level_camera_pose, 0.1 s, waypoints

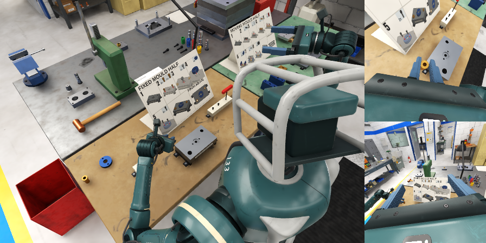R 287 415 691, -88 16 45, 44 -8 89, 110. L -81 805 565, 30 67 68, 91 0 -40, 21. Base. Camera 948, -2 77 63, 100 3 0
R572604423412516545544492589110 L480701391530567568591500460021 B500500500

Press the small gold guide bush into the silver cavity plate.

L496703399538567564586499449011
